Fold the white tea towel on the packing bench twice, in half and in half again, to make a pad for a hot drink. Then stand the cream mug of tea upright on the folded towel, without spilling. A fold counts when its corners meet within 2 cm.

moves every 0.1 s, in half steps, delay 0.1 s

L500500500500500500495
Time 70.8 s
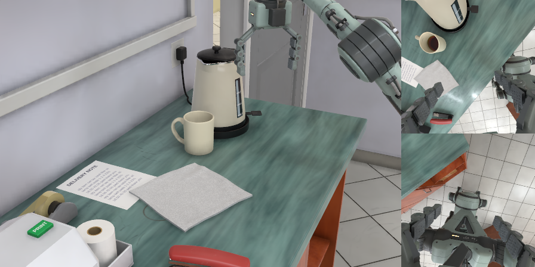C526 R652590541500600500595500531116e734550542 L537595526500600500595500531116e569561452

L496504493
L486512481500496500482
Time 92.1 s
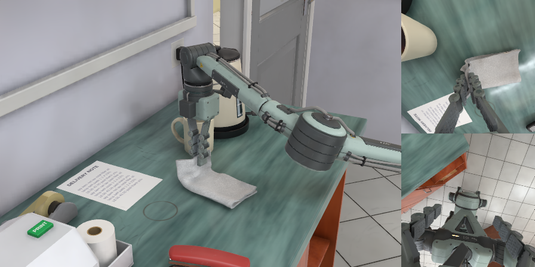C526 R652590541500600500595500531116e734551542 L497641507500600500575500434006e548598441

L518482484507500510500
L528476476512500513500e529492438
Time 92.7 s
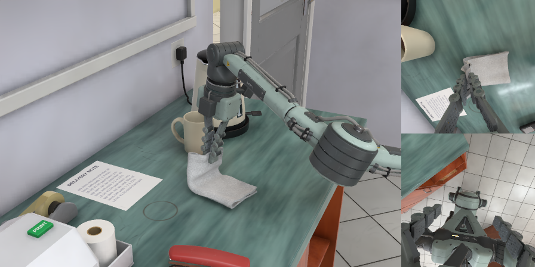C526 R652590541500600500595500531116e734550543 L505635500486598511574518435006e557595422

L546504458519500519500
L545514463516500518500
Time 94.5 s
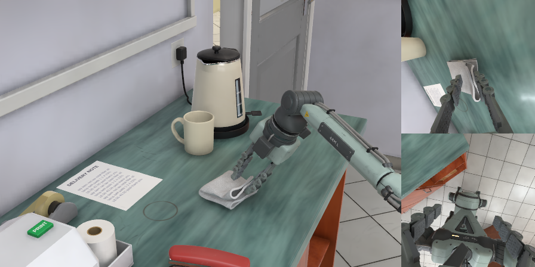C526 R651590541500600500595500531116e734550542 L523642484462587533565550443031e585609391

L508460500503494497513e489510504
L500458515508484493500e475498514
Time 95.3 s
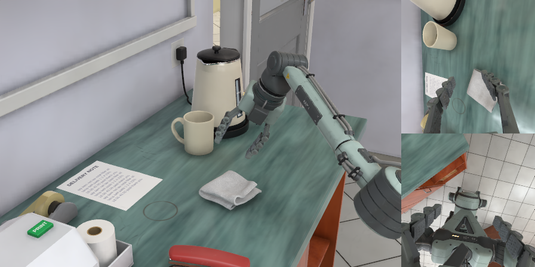C526 R652590541500600500595500531116e734550542 L517628502464586535591541491072e569604404

L463480587528444476535
L463480587529446478500
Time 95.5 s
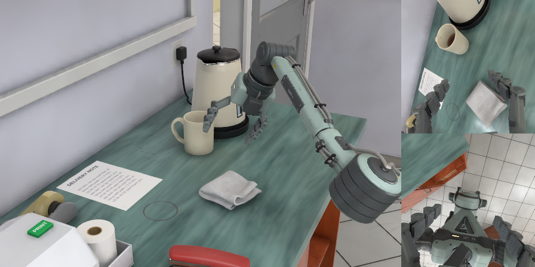C526 R652590541500600500595500531116e734550542 L513626512465586536594532515100e561604412

L466482584527448479509
L473486567522458483500
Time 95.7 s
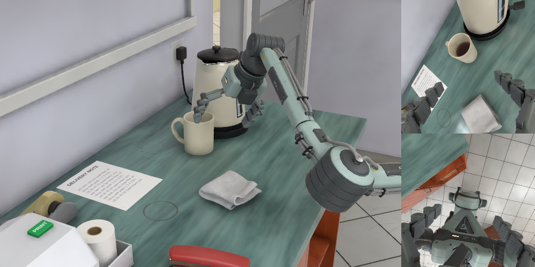C526 R652590541500600500595500531116e734550542 L509624522465586538591521536115e554605422

L480488548517470486500
L483488539513476489500
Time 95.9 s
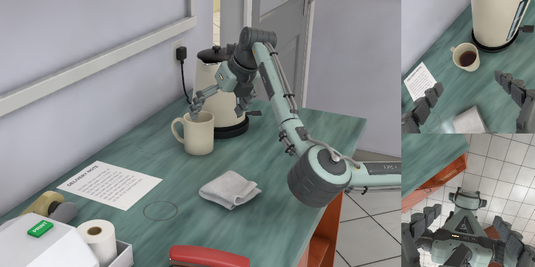C526 R651591541500600500595500531116e734550542 L506622528465586538585512551116e548609431

L484492535512478492500
L485494532510480493500
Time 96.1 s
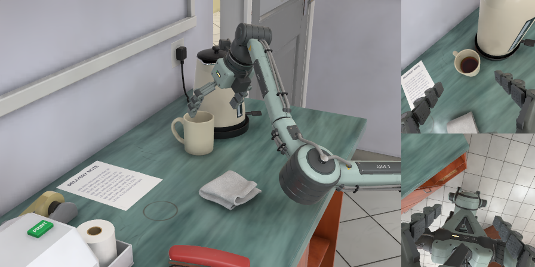C526 R651590541500600500595500531116e734550542 L505622532466585539581506559116e546611436

L491492524509486495500
L496494514
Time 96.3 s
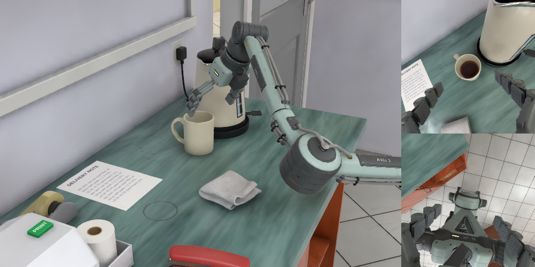C526 R652590541500600500595500531116e734550542 L503621536465585539576501565116e546607438

hold
L500498500500500500500
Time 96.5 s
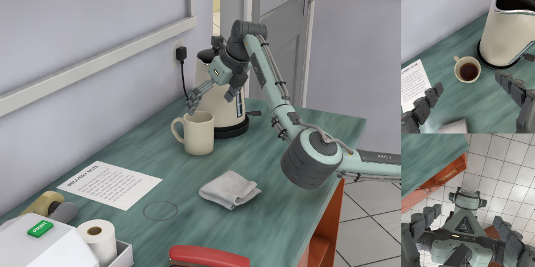C526 R652590541500600500595500531116e734550542 L503621537465585540575500566116e546605438

L499500498500500500500
L498504501
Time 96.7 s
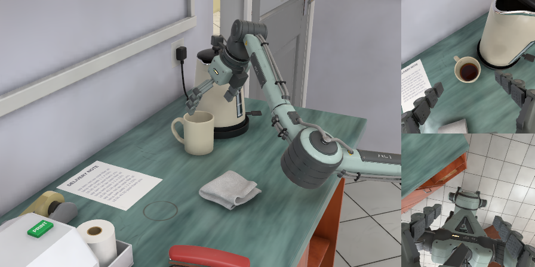C526 R652590541500600500595500531116e734550542 L503620537465585540575500566116e546605438

L495516506
L491530511
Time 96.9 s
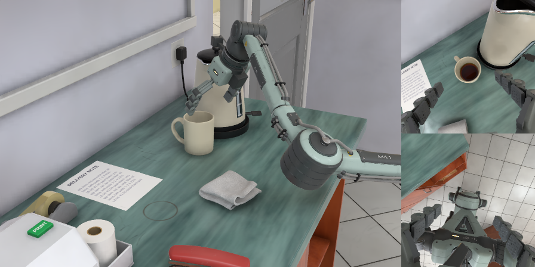C526 R652590541500600500595500531116e734550542 L503621537465585540575500566116e546605438

L486546517
L484554522
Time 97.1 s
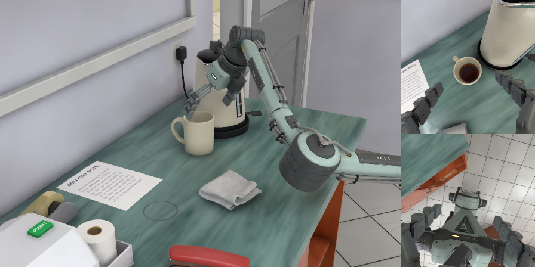C526 R652590541500600500595500531116e734550542 L502624538465585540575500566116e546607439

L481552521
L481546521
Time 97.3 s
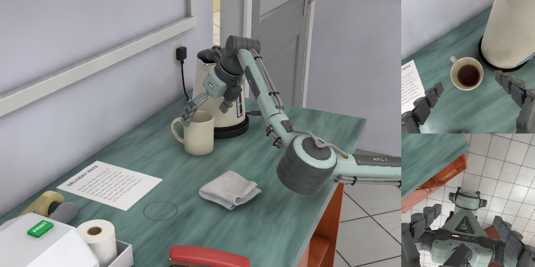C526 R651590541500600500595500531116e734550542 L500631541465585540575500566116e545609440

L481542521
L485536517
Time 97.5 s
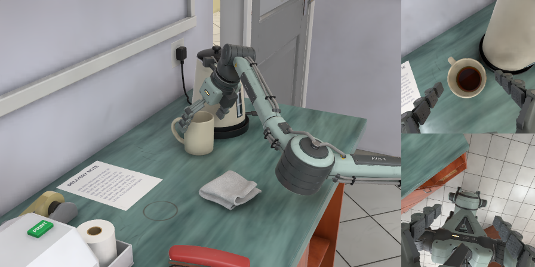C526 R652590541500600500595500531116e734550542 L497636543465585540575500566116e544609441

L489526512
L492516509
